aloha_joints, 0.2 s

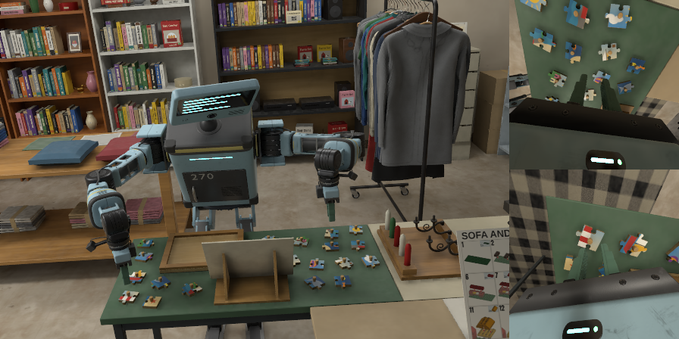R joints 119 27 -88 58 -92 90 -83, 663 -252 76, -2 -1 -100, -92 -39 2, 26. L joints 131 69 -88 100 -87 101 -59, 494 433 174, 0 5 -100, 100 1 0, 26. Torso joints 331. Base. Camera 1976 233 962, -93 -3 -38, -1 100 -6
[2.286, 1.210, -1.529, 1.741, -1.524, 1.771, -1.032, 0.24, 2.082, 0.480, -1.534, 1.005, -1.612, 1.575, -1.450, 0.24, 0.331, 0.000, 0.000, 0.000]

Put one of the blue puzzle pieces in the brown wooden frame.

[2.330, 1.161, -1.606, 1.673, -1.521, 1.745, -0.756, 0.24, 2.092, 0.462, -1.558, 0.970, -1.597, 1.550, -1.440, 0.24, 0.328, 0.000, 0.000, 0.000]
